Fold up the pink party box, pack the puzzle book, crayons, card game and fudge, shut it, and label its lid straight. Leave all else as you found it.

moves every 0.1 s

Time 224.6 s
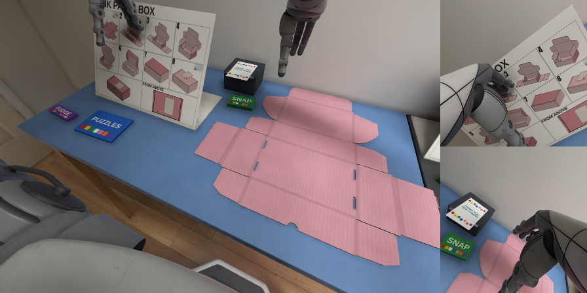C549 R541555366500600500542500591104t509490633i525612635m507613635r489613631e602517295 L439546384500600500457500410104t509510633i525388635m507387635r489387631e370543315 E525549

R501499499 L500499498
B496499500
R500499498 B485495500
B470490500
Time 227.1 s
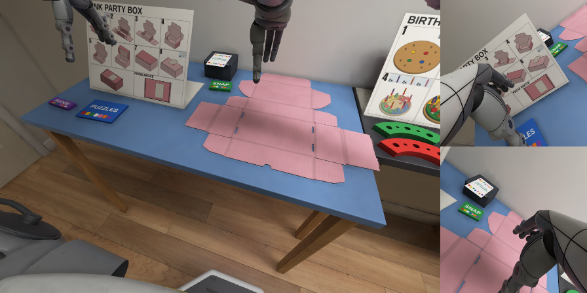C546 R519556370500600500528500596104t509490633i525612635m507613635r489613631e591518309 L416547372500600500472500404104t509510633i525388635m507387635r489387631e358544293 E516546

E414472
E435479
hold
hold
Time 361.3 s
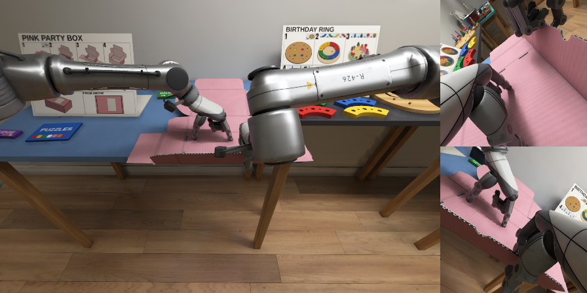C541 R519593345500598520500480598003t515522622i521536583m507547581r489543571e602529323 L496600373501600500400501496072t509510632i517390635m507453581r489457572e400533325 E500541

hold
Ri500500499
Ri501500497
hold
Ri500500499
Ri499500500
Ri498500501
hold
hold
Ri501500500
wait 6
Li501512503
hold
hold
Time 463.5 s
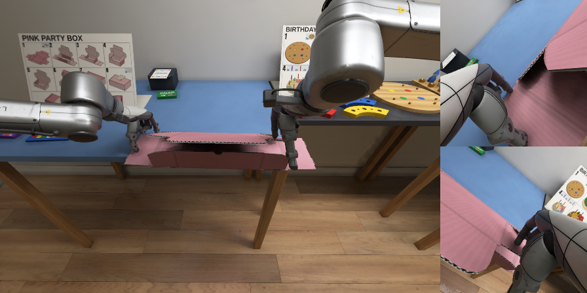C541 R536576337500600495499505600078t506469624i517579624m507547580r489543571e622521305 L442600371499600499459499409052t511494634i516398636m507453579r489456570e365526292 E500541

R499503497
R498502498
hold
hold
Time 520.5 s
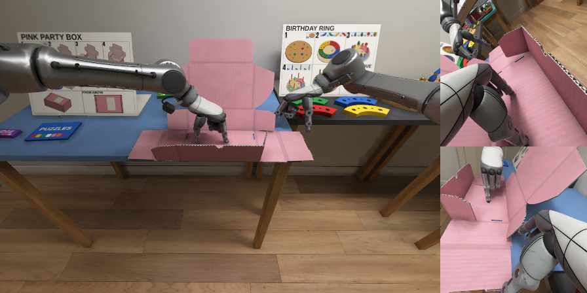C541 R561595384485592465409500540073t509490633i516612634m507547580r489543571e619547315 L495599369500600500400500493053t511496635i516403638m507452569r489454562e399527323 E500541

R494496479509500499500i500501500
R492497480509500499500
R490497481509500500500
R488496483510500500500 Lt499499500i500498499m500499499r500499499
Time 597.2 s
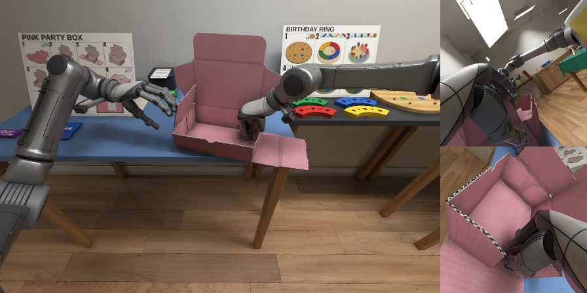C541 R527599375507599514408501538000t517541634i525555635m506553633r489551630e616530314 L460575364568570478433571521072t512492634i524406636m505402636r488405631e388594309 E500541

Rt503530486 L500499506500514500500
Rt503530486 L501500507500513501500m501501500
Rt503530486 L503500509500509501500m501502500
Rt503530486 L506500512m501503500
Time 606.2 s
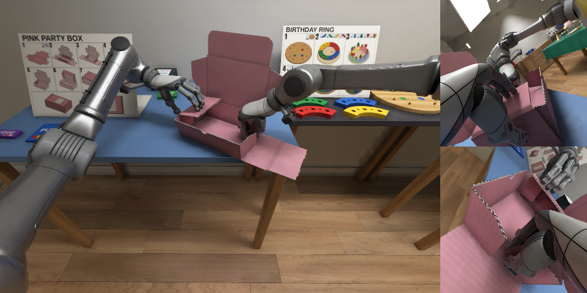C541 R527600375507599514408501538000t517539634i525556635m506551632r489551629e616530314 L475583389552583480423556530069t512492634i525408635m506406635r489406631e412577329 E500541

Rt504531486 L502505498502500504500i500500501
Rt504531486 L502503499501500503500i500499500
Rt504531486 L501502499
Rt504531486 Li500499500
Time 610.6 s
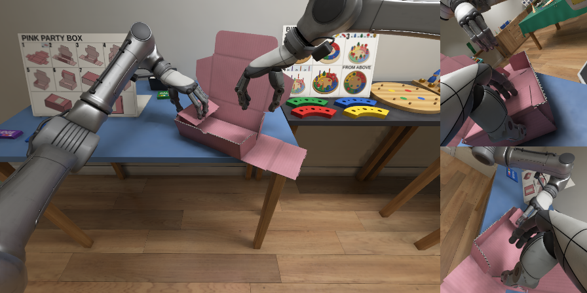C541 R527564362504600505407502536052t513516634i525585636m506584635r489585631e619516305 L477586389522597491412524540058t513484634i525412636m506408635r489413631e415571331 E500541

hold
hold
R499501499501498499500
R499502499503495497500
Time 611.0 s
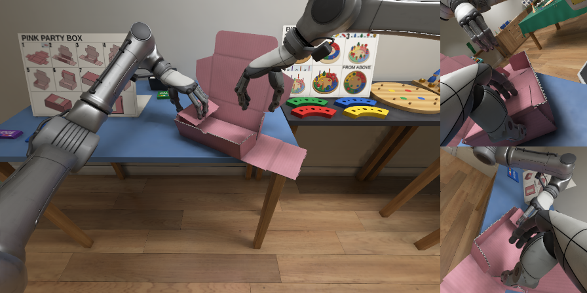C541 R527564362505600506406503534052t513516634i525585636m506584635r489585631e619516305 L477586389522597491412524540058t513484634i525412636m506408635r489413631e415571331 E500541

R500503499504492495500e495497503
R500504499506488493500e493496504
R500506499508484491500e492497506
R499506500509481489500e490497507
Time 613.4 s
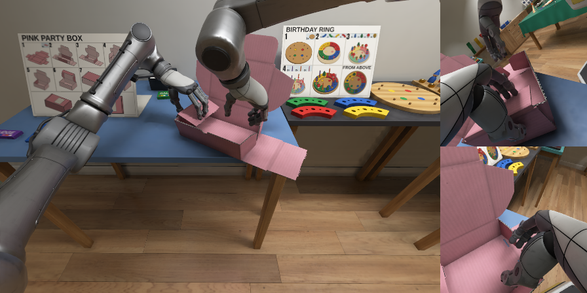C541 R516573367478591536598518512052t513517634i525585636m506585635r489585631e575494316 L477587389522597491412524540058t513484634i525412636m506408635r489414631e415571331 E500541

R501499495491474477500 Lt499497500
R502498495492477479500 Lt499497500
R502498496492480481500 Lt499496500
R503497496492483483500 Lt499497500
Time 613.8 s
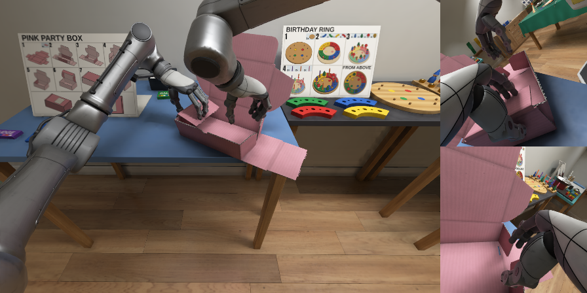C541 R517573364499598519590493544052t513517634i525585636m506585635r489585631e569491315 L477587389522597491412524540058t513484634i525412636m506408635r489414631e415571331 E500541

R503497496494486485500 Lt499497500
R503498496495489488500 Lt499497500
R502498498496492491500 Lt499496500
R502498498497495494500 Lt499497499
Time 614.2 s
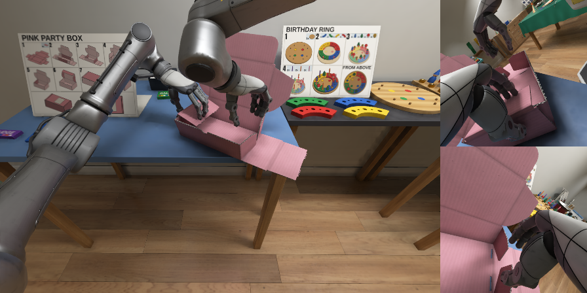C541 R519572363513598512580483558052t513517634i525585636m506585635r489585631e565490314 L477587389522597491412524540058t513484634i525412636m506408635r489414631e415571331 E500541

R501499498498497496500 Lt499497499
Lt499497500
Lt499497500
Lt499497500
Lt499497500
Lt499496500
Lt499496500
R501499499 Lt499497499
Lt499497499
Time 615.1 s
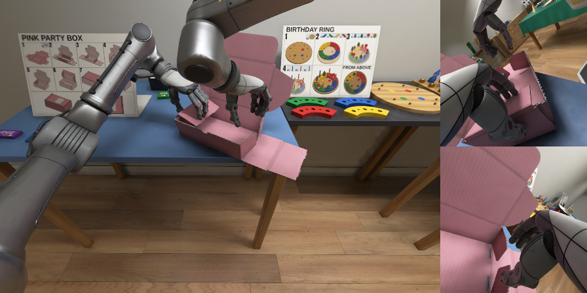C541 R519572363515598511578482560052t513517634i525585636m506585635r489585631e564490314 L477587389522597491412524540058t513484634i525412636m506408635r489414631e415571331 E500541

R501499499 Lt499497500
Lt499497500
Lt499497500
Lt499496500
Rt500498500i500504500m500501500 Lt499496500
Rt497484501i500521497m500512499r499506500 Lt499497500
Rt495466496i500538490m500532494r500521498 Lt499497499
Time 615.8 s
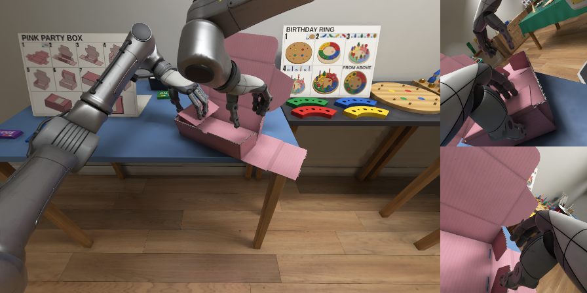C541 R520572363515598511578482560073t511506635i525598634m506592635r489589631e564490314 L477587389522597491412524540058t513484634i525412636m506408635r489414631e415571331 E500541

Rt494456486i500544482m500547483r500542489 Lt499497499
Rt496464482i500535480m500542480r500547481 Lt499497500
Rt498478485i500519487m500523486r500532483 Lt499497500
Ri500509493m500511492 Lt499497500
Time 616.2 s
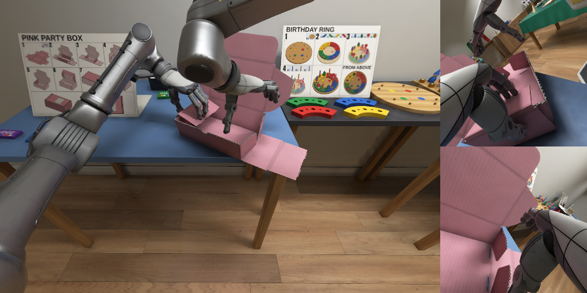C541 R520572363515598511578482560104t506467622i525640614m507639615r489638613e564490314 L477587389522597491412524540058t513484634i525412636m506408635r489414631e415572331 E500541

Rr500507494 Lt499496500
Rt500497496r500504496 Lt499496500
Rt500500499i500499500m500499500r500501500 Lt499497500
R501503501t500504502i500495504m500496504r500495505 Lt499497499
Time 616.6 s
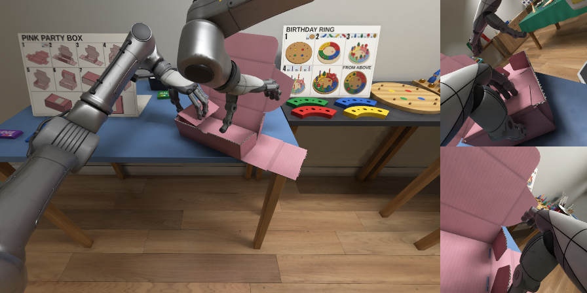C541 R520572363515598511578482560104t506462616i525641612m507642613r489642610e564490314 L477587389522597491412524540058t513484634i525412636m506408635r489414631e415571331 E500541

R501509502501500501500t501506504i500492508m500492508r500494505 Lt499497499
R501513503t500505504i500491509m500495505r500494505e496506505 Lt499497500
R500513502t500504505i500496504m500495504r500495505 Lt499497500
R500512502t500502503i500499500m500499500r500496504 Lt499496500
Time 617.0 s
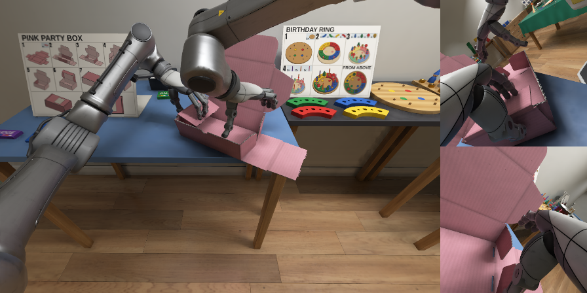C541 R520578364514598511578482559104t506469622i525633621m507634620r489635617e563491316 L477587388522597491412524540057t513484634i525412636m506408635r489414631e415572331 E500541

R501512502t500506503i500497502m500497502 Lt499496500
R501510501t500499500i500498501m500499501 Lt499497500
R500507501t500502501i500499500m500500501 Lt499497500
R500504501t499506504i500498501m500499500 Lt499497499
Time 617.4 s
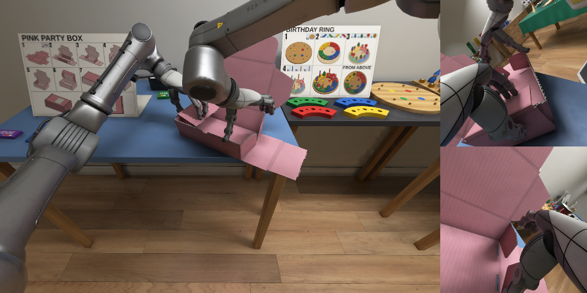C541 R520582365514598512578482560104t507471623i525631621m507634621r489633618e562494318 L477587388522597491412524540057t513484634i525412636m506408635r489414631e415572331 E500541

Rt499512507i500495503m500497501 Lt499497499
Rt499508505i500497502r500496503 Lt499497500
Rt499501501i500501500m500500501r500495504 Lt499494500i500506500m500505500r500501500
Rt499491495i500504499r500500499 Lt499494500m500504500
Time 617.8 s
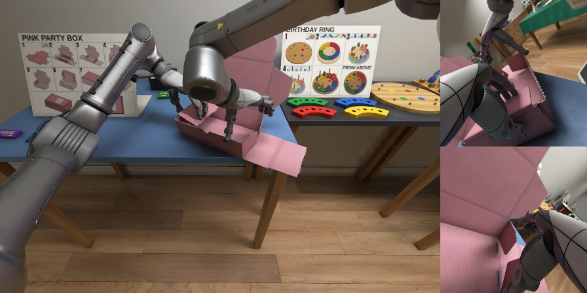C541 R520582365514598511578482560104t507476627i525629623m506632622r489629621e562494318 L477587389522597491412524540056t513483634i525413636m506409635r489415631e415572331 E500541

Rt499490494i500503499 Lt499494499
Rt499494495 Lt499495499r500501500
R501500499500499500500t500499499 Lt499495499
R501501499500497499500r500501500 Lt499495499
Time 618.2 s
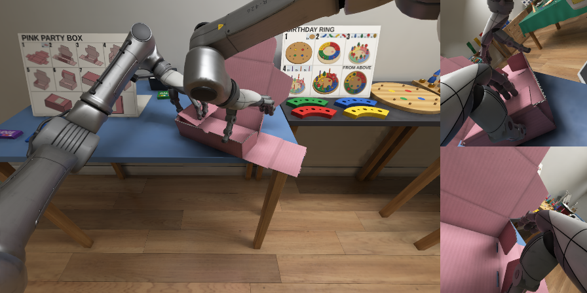C541 R520582365514598512578482560104t506468622i525631622m507632622r489632618e562494318 L477587388522597491412524540056t513483634i525413636m506410635r489415631e415572331 E500541

R501502498500495499500 Lt499495499i500504499
R501503498500494500500 Lt499494500
R502503498500493500500 Lt499495500
R502504499500493500500 Lt499495500
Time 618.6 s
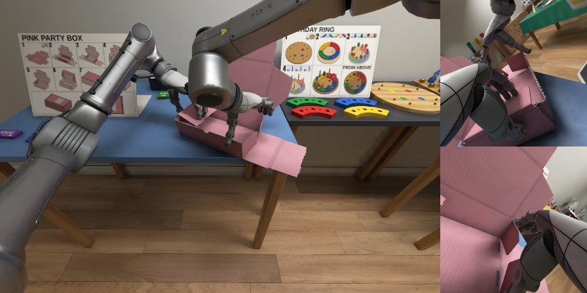C541 R520584365514598513571481568104t506469623i525631622m507632622r489633618e564494318 L477587388522597491412524540056t513484634i525413635m506410635r489416631e415572331 E500541

R502504500500493500500 Lt499495499
R502505500501494500500 Lt499494499r500501500
R502504500501495500500 Lt499495499i500503500
R502503500500495500500 Lt499495499
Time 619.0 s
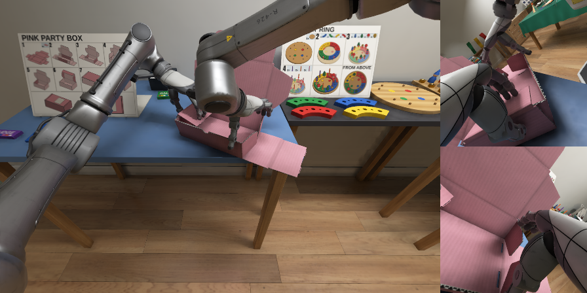C541 R521586365513598514565481574104t506468623i525631622m507632622r489633618e566494317 L477587389522597491412524540056t513483634i525413635m506410635r489416631e415572331 E500541

R502502500500496500500 Lt499495499
R502501500t500502501 Lt499495500
Lt499495500
Lt499495500
Rt500504502 Lt499495499
R501501499 Lt499495499
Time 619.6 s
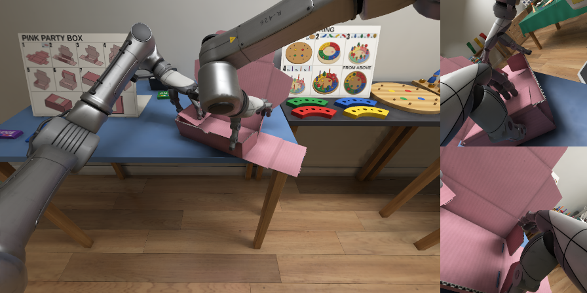C541 R521587365512598515563481575104t506467622i525631622m507632622r489633618e568494317 L477587389522597491412524540056t513483634i525413635m506410635r489416631e415572331 E500541

R501503499t500504503 Lt499495499
R501504500t500505503 L500500500499500500500t499495500
R502504500 L500500500498500498500t499495500
R502504500 L500499500497500495500t499495500
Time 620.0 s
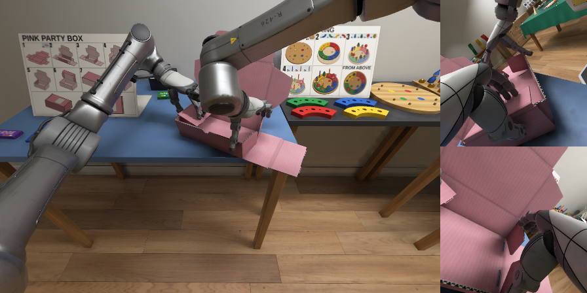C541 R521587365512598514563482575104t506467621i525631622m507632622r489633618e568495318 L477587389525596490412527540055t513483634i525414635m506411635r489416631e415572331 E500541

R501505500 L499498501496500493500t499494499i500505500m500504499
L498498501496500493500t499493499r500501500
Rt501506504 L499498500496500492500t499494499i500505500m500503500
R501502499 L499498499496500493500t498495500m500503501
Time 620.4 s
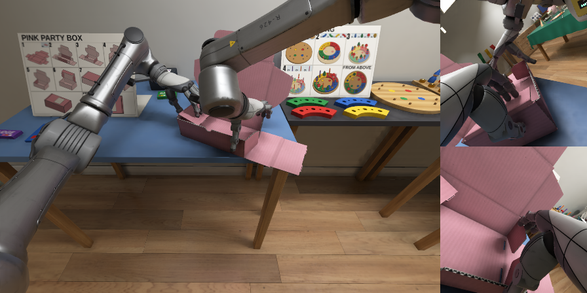C541 R521588365512598515563481575104t507472624i525631622m506634621r489633618e568495318 L476586389536592483416539537048t514480633i525418635m506415634r489417631e416573331 E500541

Rt500501500m500498501 L500498499497500495500t498495500i500504500r500501500
Rt500499499m500497502 L500499499498500497500t499494500m500502500
Lt499495500i500503500m500502500
Rt500498499 Lt499497500
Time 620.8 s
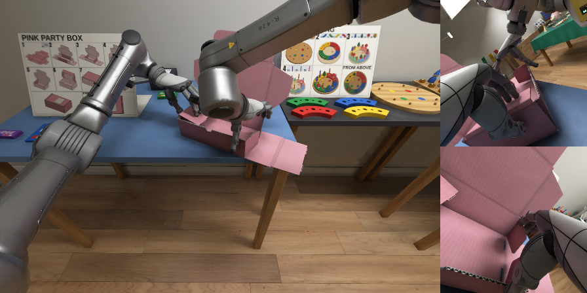C541 R521588365513598515563480575104t507471623i525631622m506633622r489633618e567495318 L476586389539590481418544536045t514479634i526420636m506417635r489418631e416573331 E500541

Rt500498499m500496502 Lt499498500
R500500499i500499501 Lt499499500i499501500
Rt500504502i500496503m500495503r500496503 Lt499500500
Rt501506503i500494504m500494504r500495504
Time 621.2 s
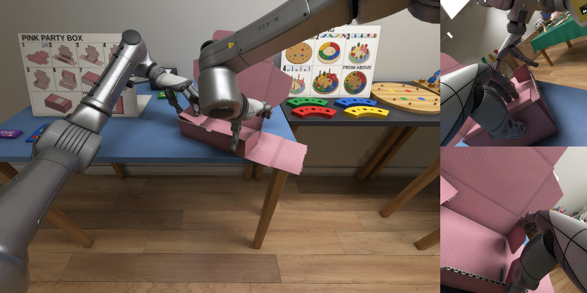C541 R521588366513598515563480575104t507471624i525629624m506632623r489631620e567495318 L476586389539590481418543537045t513480634i525420636m506418635r489418631e416573331 E500541

Ri500494504r500495504 Lt499500500i500500499
Rt500499500m501494504r500495504 Lm501500500
Rt499495498m501494504
Rt499501501i500498501m501497501 Li500501500m500499500
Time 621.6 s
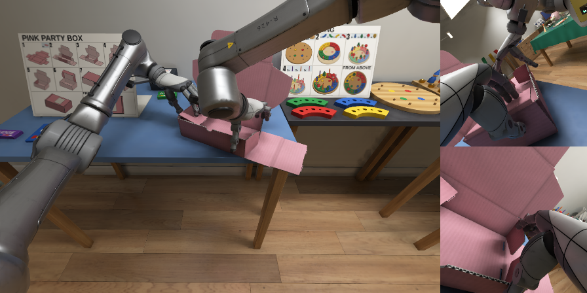C541 R521588366514598516563479575104t506471624i525624627m506629626r489625624e567495318 L476586389539590481418543537046t513481635i525420635m507418635r489418631e417573331 E500541

Rt499506503i500497501m501497501
Rt499508504i500496502m501497501
R500501499t499506503i500496502m501496502 L501499499
R500500498t499505502i500497501
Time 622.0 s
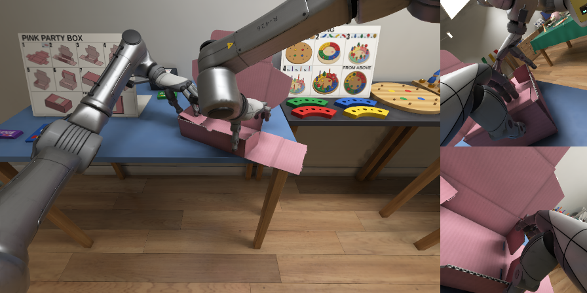C541 R521588365514598516563479575104t507479629i525619630m506628625r489625625e567495318 L476586389539590481418543537046t513481635i525420635m506417635r489418631e417573331 E500541

Rt498505502i500497501m500495502
Rt500498497i500505498m500495504
Rt500496497
Rm501496504
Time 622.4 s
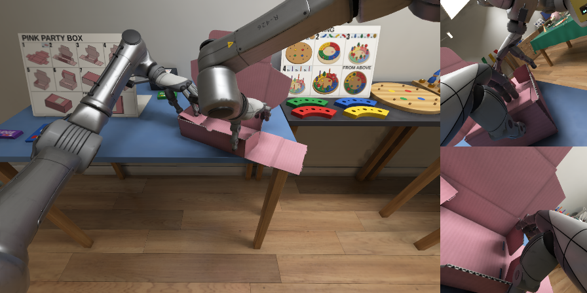C541 R521588365513598516563479575104t507479627i525623628m506625628r489625625e567495318 L476586389539590481418543537047t513481635i525420635m506417635r489418631e417573331 E500541

R500501499t500499499m501496503
hold
hold
hold
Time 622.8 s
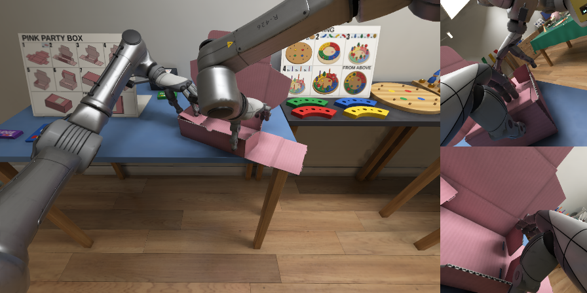C541 R521587365514598516563479575104t508479627i525624628m506624629r489625625e567495318 L476586389539590481418543536047t513481635i525420635m506417635r489418631e417573331 E500541

Rm502497501
R500502499
R500502498
R500502498
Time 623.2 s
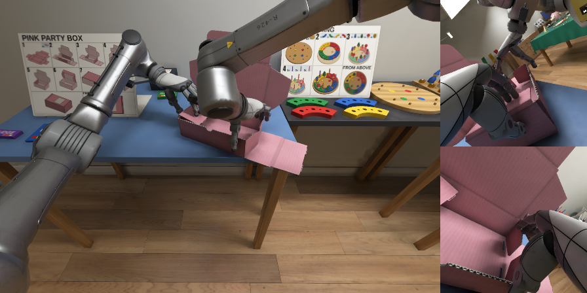C541 R521588365514598516563479575104t508479627i525624628m507623629r489625625e566495318 L476586389539590481418543537047t513481635i525420635m506417635r489418631e417573331 E500541

R500502498
hold
Rm500499500
hold
hold
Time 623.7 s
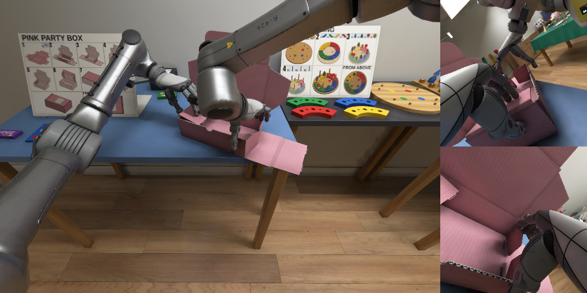C541 R521588365513598516563480575104t508479627i525624628m507623629r489625625e567495318 L476586389539590481418543537047t513481635i525420635m506417635r489418631e417573331 E500541

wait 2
Rm499500500
Rt500498500
Rt501508504
Rt502517507
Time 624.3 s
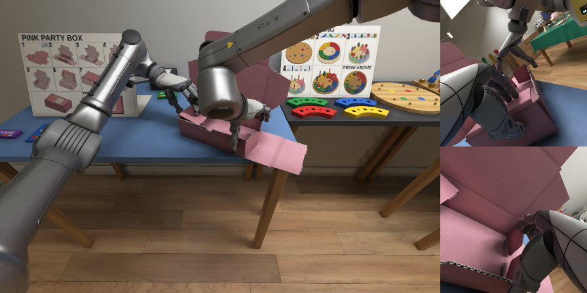C541 R521588365513598515563480575104t507479628i525624628m506624628r489625625e567495318 L476586389539590481418543536047t513481635i525420635m506417635r489418631e416573331 E500541

Rt501510505
Rt500504502
Rt500498500
Rt500499499
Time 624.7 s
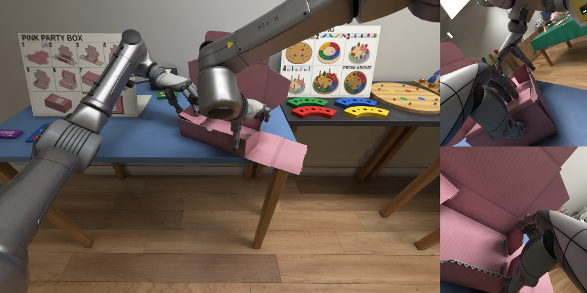C541 R521588364513598515563480575104t509489633i525624628m506624628r489625625e567495318 L476586389539590481418543536047t513481635i525420635m506417635r489418631e416573331 E500541

hold
Rt500503500
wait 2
Rt500501501
Rt500501501
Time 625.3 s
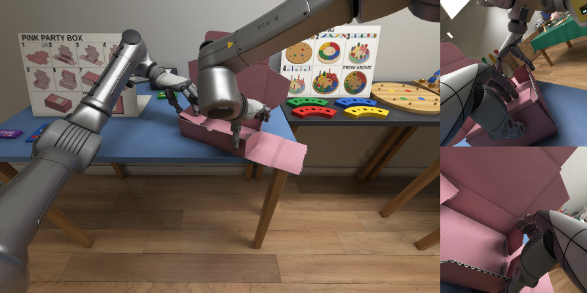C541 R521588364513598515563480575104t509491633i525624628m506624628r489625625e567495318 L476586389539590481418543536047t513481635i525420635m506417635r489418631e416573331 E500541

hold
Rt500498499
Rt499495498
hold
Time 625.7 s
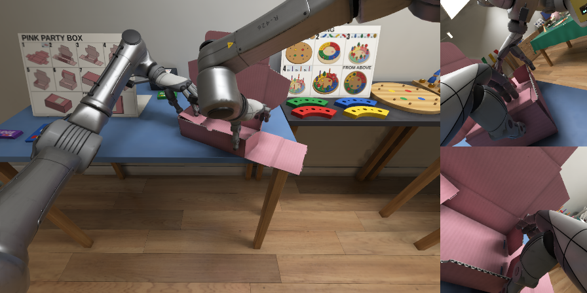C541 R521588364513598515563480575104t509488632i525624628m506624628r489625625e567495318 L476586389539590481418543536047t513481635i525420635m506417635r489418631e416573331 E500541

hold
Rt499496499
Rt501505502
Rt501506501
Rt501508502
Rt501503500
hold
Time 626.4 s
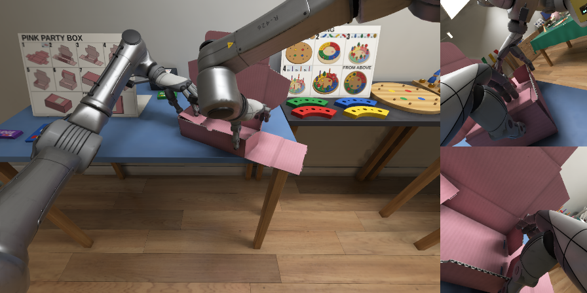C541 R521588364513598515563480575104t509493633i525624628m506624628r489625625e567495318 L476586389539590481418543536047t513481635i525420635m506417635r489418631e416573331 E500541

Rt500499500
Rt500499500
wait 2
Rt500500501
Rt500499500
Rt501509502
Rt502510501
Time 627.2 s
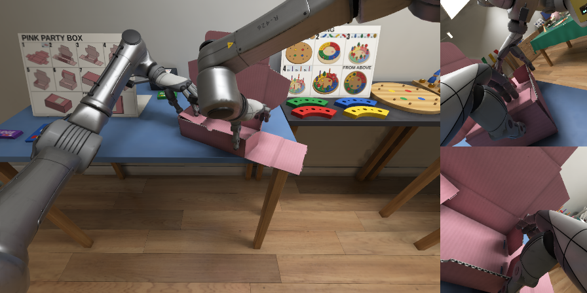C541 R521588364513598515563480575104t509493634i525624628m506624628r489625625e567495318 L476586389539590481418543536047t513481635i525420635m506417635r489418631e416573331 E500541

hold
Rt500499499
Rt499496499
Rt500498500
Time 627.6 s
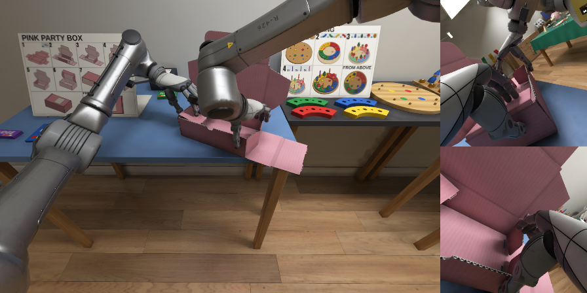C541 R521588364513598515563480575104t510497633i525624628m506624628r489625625e567495318 L476586389539590481418543536047t513481635i525420635m506417635r489418631e416573331 E500541

hold
hold
L502501498501500502500i500500501
L503502498503500504500t500499500i500500501
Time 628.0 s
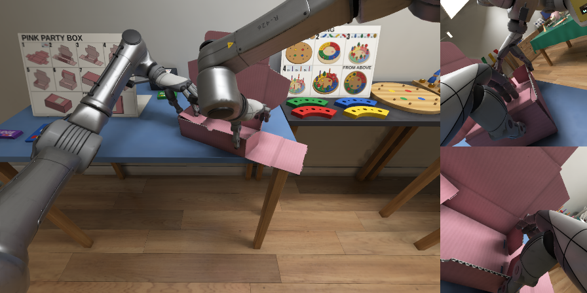C541 R521588364513598515563480575104t510496634i525624628m506624628r489625625e567495318 L476586389538591481417542537047t513481635i525420635m506417635r489418631e416573331 E500541

L504502497503500505500t500501500i500499500m500499500r500499500
L503502497503500505500i500500499m500501500
L503502497503500505500
L504503497503500506500
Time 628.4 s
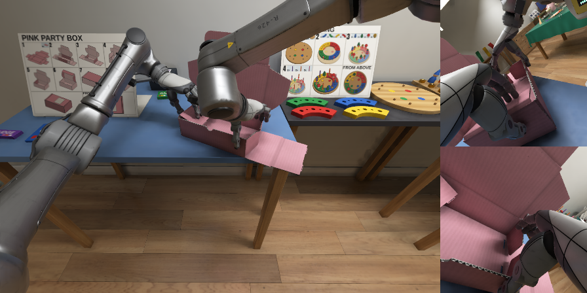C541 R521588364513598515563480575104t510496634i525624628m506624628r489625625e567495318 L477587389531594486414535538048t513482635i525419635m506417635r489417631e416573330 E500541

L504504497503500506500
L503503498503500506500t500499500
L502503499503500506500m500501500
L502503499503500506500t500498500
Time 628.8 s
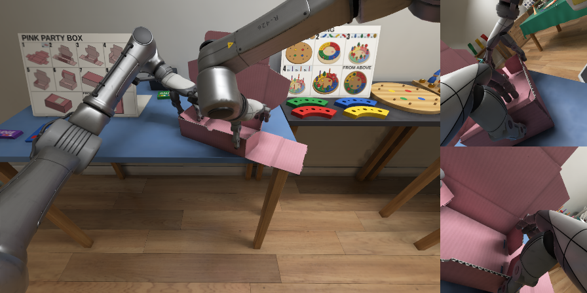C541 R521588364513598515563480575104t510496634i525624628m506624628r489625625e567495318 L478589388523597490412525540048t513483635i525419635m506417635r489417631e416573331 E500541

L501502499503501506500
L501501498502501505500t500498500
L502501499502501504500
L501502499502500504500
